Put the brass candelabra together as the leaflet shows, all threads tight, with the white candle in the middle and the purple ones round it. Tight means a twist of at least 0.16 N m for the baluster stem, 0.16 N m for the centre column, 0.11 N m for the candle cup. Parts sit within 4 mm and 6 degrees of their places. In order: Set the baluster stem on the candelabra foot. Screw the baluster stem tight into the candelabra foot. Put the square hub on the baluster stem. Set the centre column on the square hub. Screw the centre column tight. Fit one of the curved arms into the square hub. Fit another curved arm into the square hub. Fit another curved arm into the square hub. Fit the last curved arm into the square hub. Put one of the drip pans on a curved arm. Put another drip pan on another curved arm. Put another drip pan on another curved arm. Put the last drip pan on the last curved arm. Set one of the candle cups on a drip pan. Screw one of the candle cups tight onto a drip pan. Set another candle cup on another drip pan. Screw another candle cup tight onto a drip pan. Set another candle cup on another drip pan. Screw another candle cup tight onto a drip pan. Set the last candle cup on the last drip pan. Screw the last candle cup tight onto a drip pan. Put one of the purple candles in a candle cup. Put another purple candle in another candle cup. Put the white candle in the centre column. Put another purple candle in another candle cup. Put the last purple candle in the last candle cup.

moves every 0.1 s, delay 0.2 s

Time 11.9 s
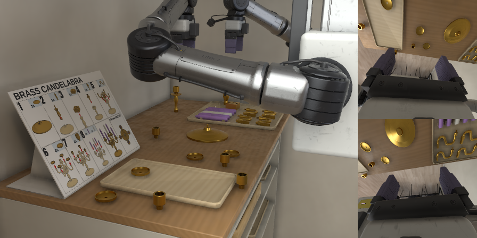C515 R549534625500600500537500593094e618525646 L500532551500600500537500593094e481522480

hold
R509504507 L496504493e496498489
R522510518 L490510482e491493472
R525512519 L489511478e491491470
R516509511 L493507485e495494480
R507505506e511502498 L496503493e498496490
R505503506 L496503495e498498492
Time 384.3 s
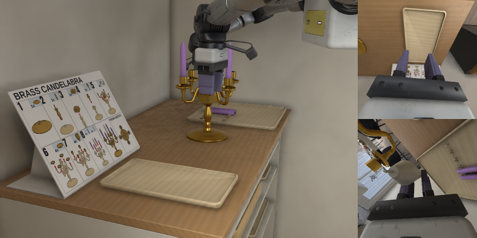C515 R538563655546575453461565565020e587495703 L518548503499600500452500412038e543481428

R489464465483478529500e501492501
R489463466485478530500e500490501
R489462468487478530500
R489462468488479530500
R488459465490480529500
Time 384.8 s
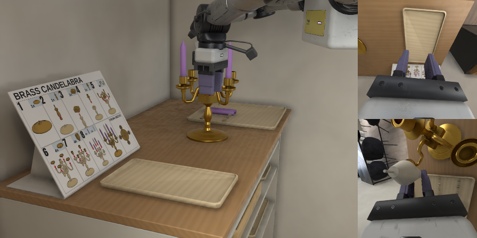C515 R532544637526578443413544521020e588491704 L518549503499600500452500412038e543481428

R488459463492483526500
R490472466495489516500
R492490472498495507500
R495504484
R499510494
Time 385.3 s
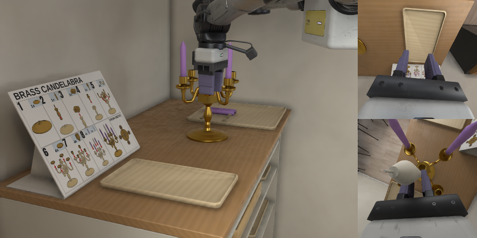C515 R526525619510577437401501486020e583488702 L518548503499600500452500412038e543481428

R500509500
hold
hold
hold
hold
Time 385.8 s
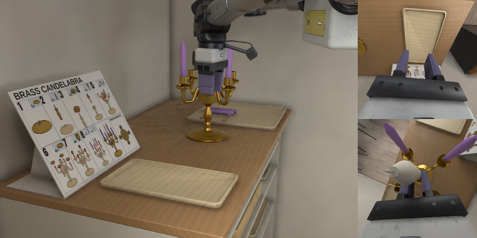C515 R525528615509576436401499485020e580490701 L518548503499600500452500412038e543481428

R500502501
R499504502500500499500
R499506502
R499507501
R500507500
R500506500
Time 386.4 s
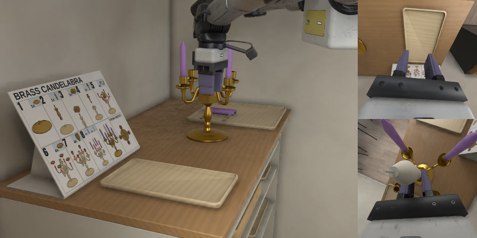C515 R525530615510576436401500485020e579491701 L518548503499600500452500412038e543481428

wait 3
R500500500
hold
hold
R500504500
R500507500
R500509500
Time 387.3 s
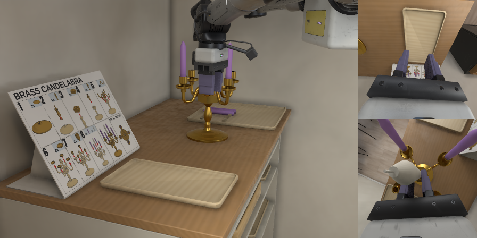C515 R525532615510576436401500485020e579491700 L518548503499600500452500412038e543481428

R500508500
R500506500
R500505500
hold
hold
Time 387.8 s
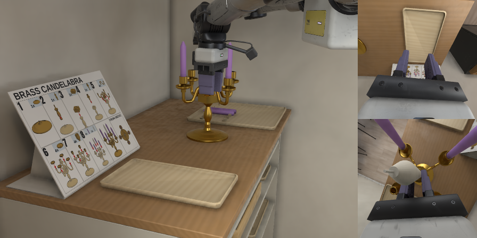C515 R525536615510576436401500485020e579493700 L518548503499600500452500412038e543481428

hold
R500502500500500500514
R500502500500500500511
hold
hold
hold
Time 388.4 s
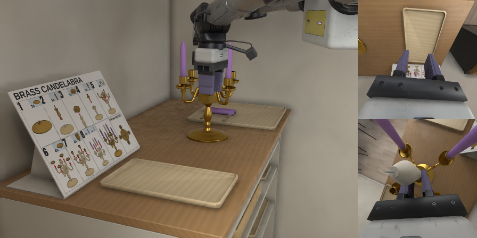C515 R524536615510576436401501485020e579493700 L518549503499600500452500412038e543481428

hold
hold
hold
hold
hold
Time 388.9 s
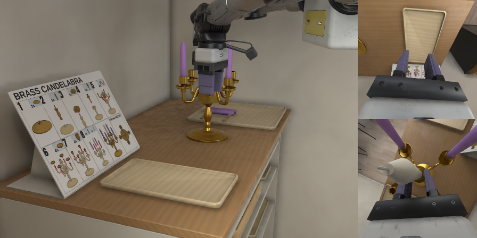C515 R524537615510576436401500485031e579493700 L518548503499600500452500412038e543481428

hold
hold
R499488511500501499500e506492503
R498479524501502497500e514487507
R501492539504509487500e517490507
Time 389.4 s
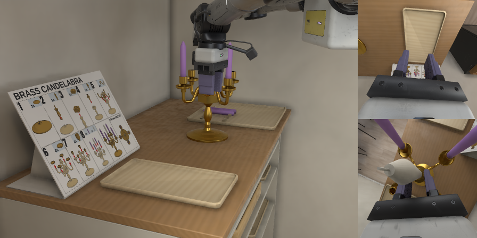C515 R525536615510576436401501485031e579493700 L518548503499600500452500412038e543481428

R507515547507517474496
R511533547511524465500
R513541543515527462500
R514545540518528461500
R516547540520528462500
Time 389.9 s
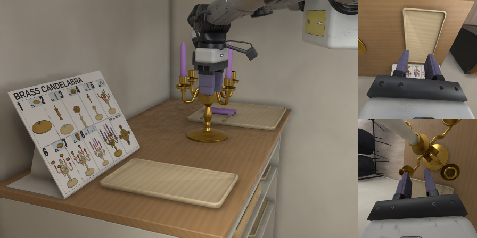C515 R527540637523577441409538514030e586490703 L518549503499600500452500412038e543481428

R516547541523528463500
R517545541526528464500e490507496
R517543541528527465500
R518540542530526467500
R519538543532525469500
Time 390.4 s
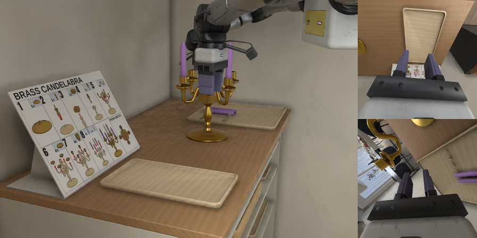C515 R535564658548574453469564570027e584494702 L518548503499600500452500412038e543481428

R520537545534525471500
R520535546533522474500
R520536545530518478500
R516538535520511487500e486517490
R511539522509504495500e486519489
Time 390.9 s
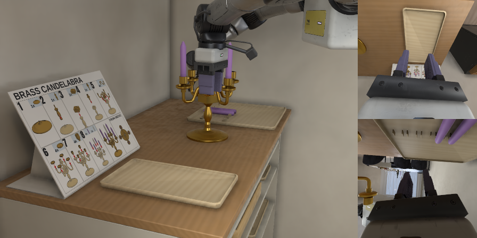C515 R545583681568566467531515594027e579501699 L518548503499600500452500412038e543481428

R505531510
R501522503
R499511500
hold
hold
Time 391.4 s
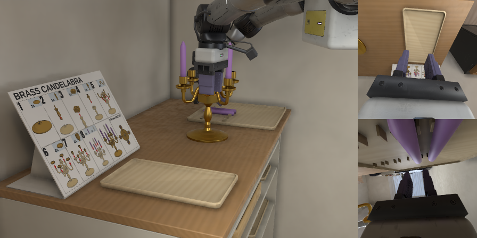C515 R549598689571564471537500593027e573509694 L518548503499600500452500412038e543481428

hold
hold
R501510502
R503520504501500500500
R503523503
R501518501
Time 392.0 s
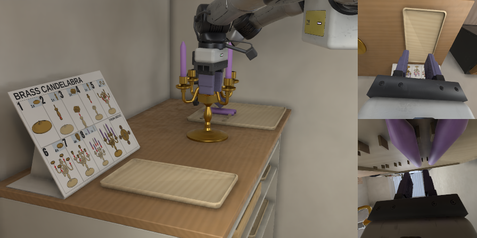C515 R549601690571564471537500593027e572511693 L518548503499600500452500412038e543481428

R499510500
hold
hold
R500499501500500500473
hold
R500500500
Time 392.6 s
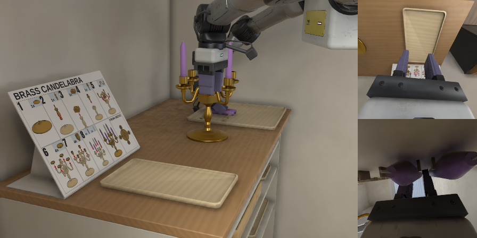C515 R550607690571564472537500593027e570517689 L518548503499600500452500412038e543481428

hold
hold
hold
hold
hold
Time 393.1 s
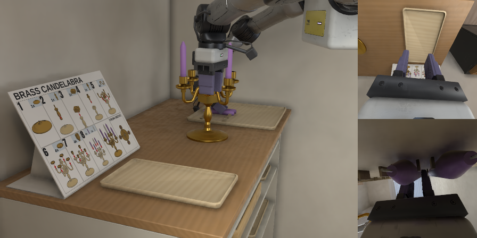C515 R550607690571564472537500593020e570517689 L518548503499600500452500412038e543481428

R500483500
R499466499499499502500
R496452497494498509500e524460525
R492448491489496517500
R487452482486494524500
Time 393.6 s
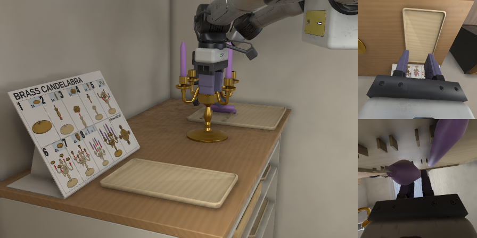C515 R549598690570566472536502593020e573511693 L518548503499600500452500412038e543481428

R483461476486493527500
R479467471486491529500
R477470469488490530500
R475471468490490531500
R475470467492490532500
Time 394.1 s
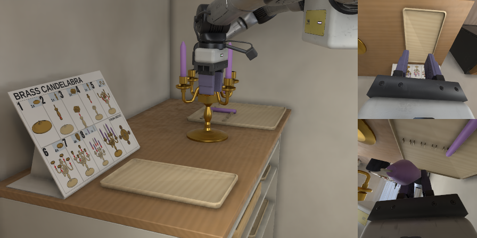C515 R541577679540583462515535592020e590495703 L518549503499600500452500412038e543481428

R475469468494489532500
R475468468496488532500
R476467469498488532500
R476465470500489532500
R477464471503489533500
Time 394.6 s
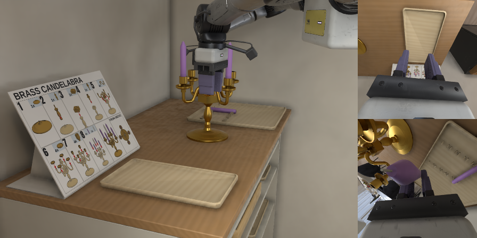C515 R529561662498590456473542587020e601489706 L518548503499600500452500412038e543481428

R477463471505489532500
R477460471506490530500
R477460470507492527500
R480474472505495518500
R484491476502498508500
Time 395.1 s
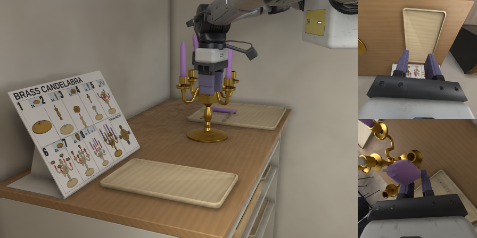C515 R517541647458581459441510580020e605486707 L518549503499600500452500412038e543481428

R490505485
R496511495500500501500
R500509500
hold
hold
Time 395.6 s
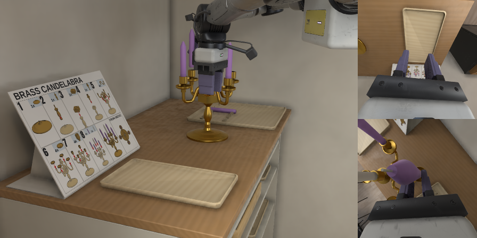C515 R511539639449576460438500578020e598488706 L518548503499600500452500412038e543481428

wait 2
R500503499
R500506497e497497501
R500507497e495498499
R500505499
R501507500
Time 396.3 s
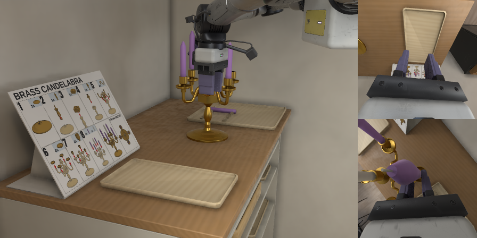C515 R511541638450576460438500578020e597488706 L518549503499600500452500412038e543481428

R500506500
R500504500
hold
hold
hold
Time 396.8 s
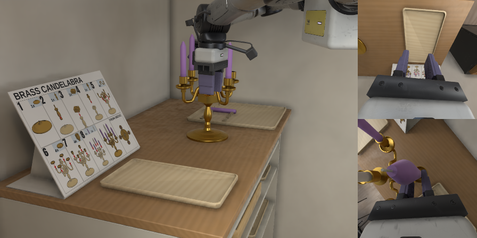C515 R511544638449576460438500578020e597488706 L518548503499600500452500412038e543481428

hold
R500503500
R500507500
R500509500499500500500
R500508500
R500507500
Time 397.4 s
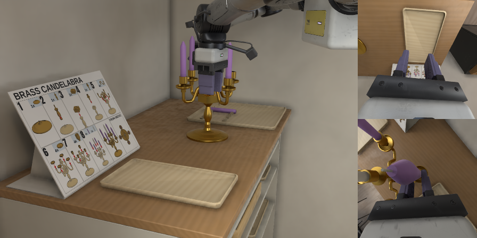C515 R511546638450576460438500578020e596489706 L518548503499600500452500412038e543481428

R500505500
R500503500
hold
hold
R500502500501500500515
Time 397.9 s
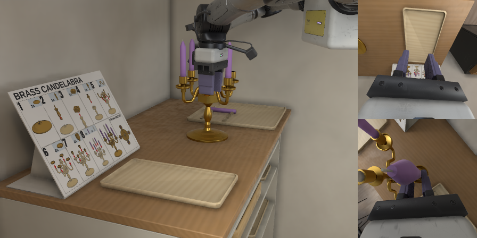C515 R511548638449576459438501578020e596489705 L518548503499600500452500412038e543481428

R500502500501500500511
hold
R500502499500500499500
hold
R500499500
R500499501
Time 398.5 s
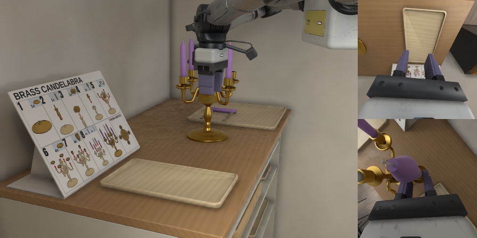C515 R511549638449576459438501578030e596490705 L518549503499600500452500412038e543481428

hold
hold
hold
hold
hold
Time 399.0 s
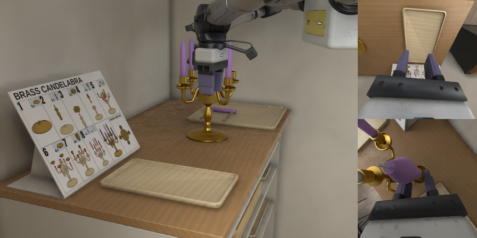C515 R511549638450576459438501578031e596490705 L518548503499600500452500412038e543481428

R509487507
R519478517499501497500
R529493530496504485500
R533516537492508472496
R532533538491512463500
R530541536493514459500
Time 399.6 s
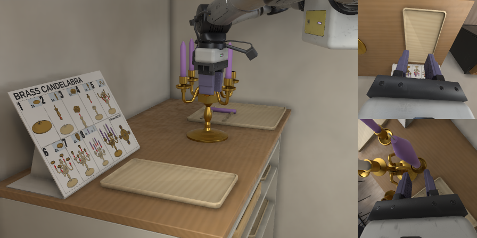C515 R518544645455579459440507580031e605486707 L518549503499600500452500412038e543481428

R528545536497515457500
R526544536500515458500
R526543538504515458500
R526541540508514458500
R526538542512514458500e463516491
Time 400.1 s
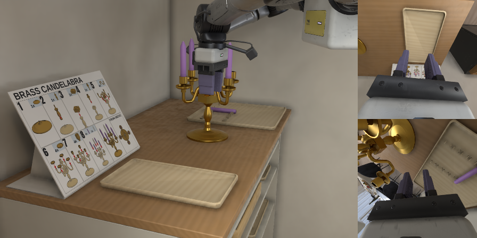C515 R533564664505589456482545588027e602489706 L518548503499600500452500412038e543481428

R526535544515513459500
R526530547518511461500
R526529546518509465500
R520533537514505476500
R513538526508502488500
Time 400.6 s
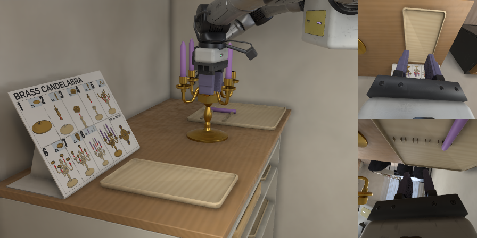C515 R547582686557574465531520593027e585498702 L518548503499600500452500412038e543481428

R506533514
R502523505
R500512501501499500500
hold
hold
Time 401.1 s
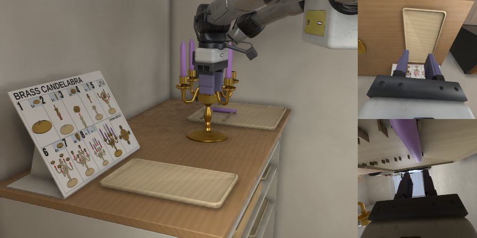C515 R553597698571564470538501593027e575510695 L518548503499600500452500412038e543481428

hold
hold
R502511502
R503521505e490514490
R503524503
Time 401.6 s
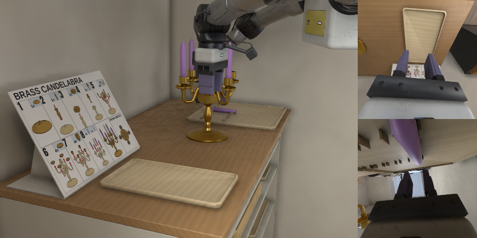C515 R553598698571564471537500593027e575511694 L518548503499600500452500412038e543481428

R500518501501499500500
R500510500
hold
hold
R500500501500500500473
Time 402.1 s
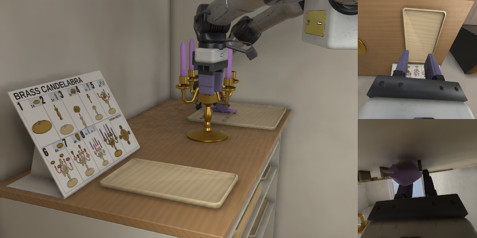C515 R553607699571564472537500593027e571517690 L518548503499600500452500412038e543481428

hold
hold
hold
hold
hold
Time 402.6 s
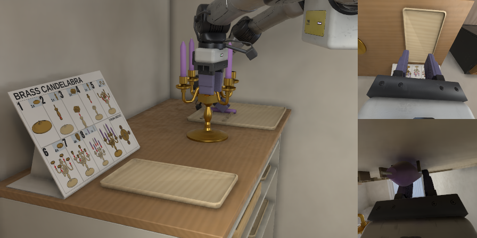C515 R553607699571564472537500593022e571518689 L518548503499600500452500412038e543481428

hold
hold
R500483500
R500465499498499501500
R499451495490494507500
R499448488481487512500
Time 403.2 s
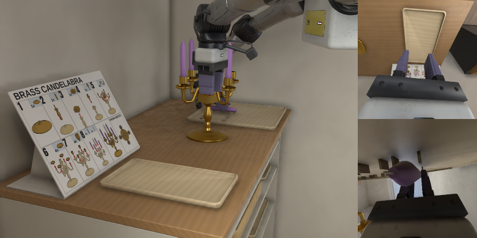C515 R553603699571564472536500593020e572516691 L518548502499600500452500412038e543481428

R498453479474482516500
R497462473471479518500
R497469468471478519500
R497472465471478521500
R497473463472477522500
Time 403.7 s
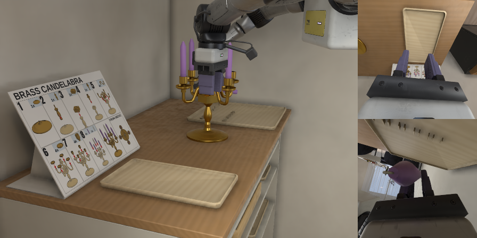C515 R552580690563570465505541591020e587499702 L518549503499600500452500412038e543481428

R497474462474477523500
R496474461475476523500
R497473462476476524500
R496472463477476525500
R497471463478475526500
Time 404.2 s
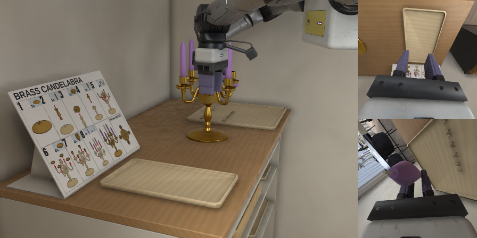C515 R551566670551574456449567554020e597493705 L518549503499600500452500412038e543481428

R496470464479475526500
R496469464480475527500
R496469466481475528500
R497468466483475528500
R497465464485476527500
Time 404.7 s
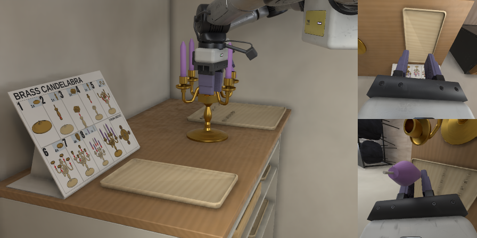C515 R549551651537577447409542498020e603489706 L518548503499600500452500412038e543481428

R497465462487479525500
R497478464491486516500e490498500
R498493469496494507500e484501498
R498506481e486502498
R500512494499500500500
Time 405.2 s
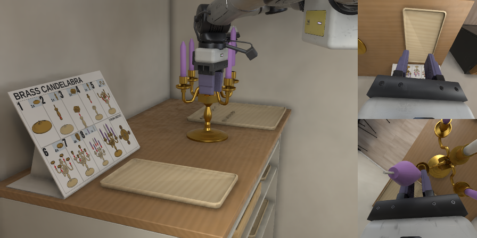C515 R548537633526577442408500460020e603487707 L518548503499600500452500412038e543481428

R500509500
hold
hold
hold
hold
R500502500
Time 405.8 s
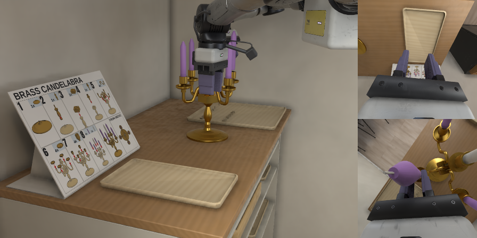C515 R548540630525577441408499460020e599488706 L518548503499600500452500412038e543481428

R500504500501500499500
R500506500
R500506501500500500500
R500507501
R500506500
R500504500
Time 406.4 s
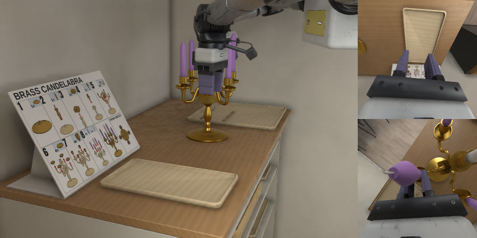C515 R548542630526577441408500460020e598488706 L518548503499600500452500412038e543481428

hold
hold
hold
hold
R500503500
R500506500
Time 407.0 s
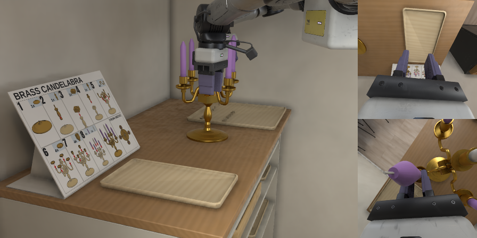C515 R548544630526577441408500460020e598489706 L518548503499600500452500412038e543481428

R500509500
R500508500
R500507500
R500505500
hold
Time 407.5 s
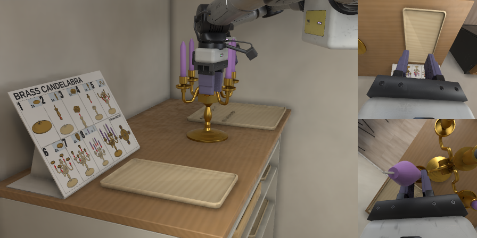C515 R548547630526577441408500460020e598489706 L518548503499600500452500412038e543481428

hold
hold
R500501500500500500514
R500501500500500500511
hold
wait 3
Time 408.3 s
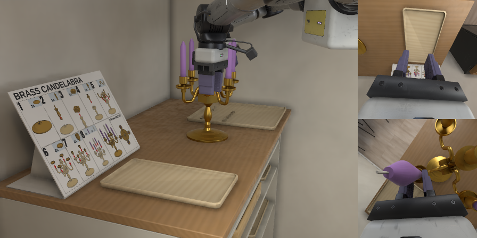C515 R548548630526577441408500460027e598490706 L518549503499600500452500412038e543481428

hold
hold
hold
R495487510500501500539
R489476523501503500500
R480476541501511500500
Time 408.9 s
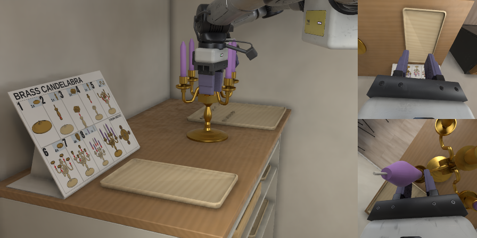C515 R548548630526577441408500460031e597490706 L518548503499600500452500412038e543481428

R475484552501518500500
R472497559500523500500
R471506559500523500500
R473510555500520500500
R478509546500515501500
